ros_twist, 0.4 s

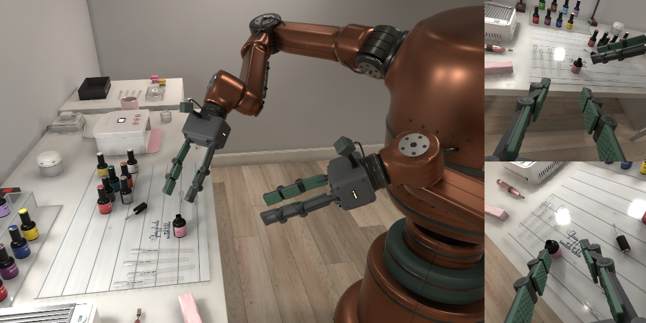R 548 -494 86, 73 10 -68, 14 -99 0, 50. L 524 -260 125, 44 -77 -46, -87 -49 0, 50. Camera 1014 41 532, -70 -54 -48, -61 79 0

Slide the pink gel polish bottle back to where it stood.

right_twist: {linear: {x: 0.014, y: 0.060, z: -0.037}, angular: {x: -0.02, y: 0.23, z: 0.01}}
right_gripper: {position: 0.050}
left_twist: {linear: {x: 0.000, y: 0.005, z: 0.004}, angular: {x: 0.01, y: 0.01, z: 0.00}}
left_gripper: {position: 0.050}
